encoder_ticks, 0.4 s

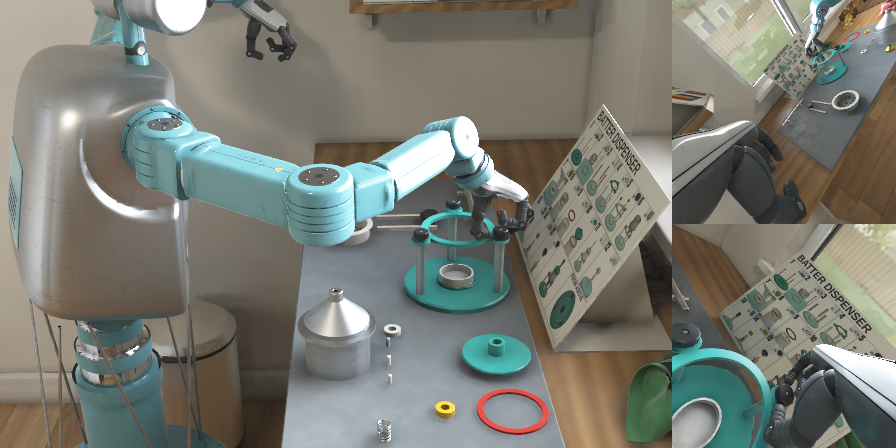R joints 100 65 -85 94 66 -63 39, 616 -391 126, -1 -1 -100, 100 -9 -1, 18, tips 16 24 107, 17 70 108, 6 44 69. L joints 127 78 -85 120 106 -75 6, 449 287 273, 0 0 -100, -77 64 0, 20, tips 17 -23 106, 17 -71 108, 6 -44 74. Torso joints 200. Base. Camera -157 -1600 865, 33 83 -45, 92 -38 -3
3184,2788,1083,3113,2804,1336,2487,18,16,24,107,17,70,108,6,44,69,3498,2935,1077,3410,3255,1193,2111,20,17,-23,106,17,-71,108,6,-44,74,200,0,0,2048

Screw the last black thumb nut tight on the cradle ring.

3135,2749,1169,2883,3219,1341,1697,11,17,29,107,17,64,108,6,44,74,3498,2934,1076,3410,3255,1193,2111,20,17,-22,106,17,-72,108,6,-44,74,200,0,0,2048
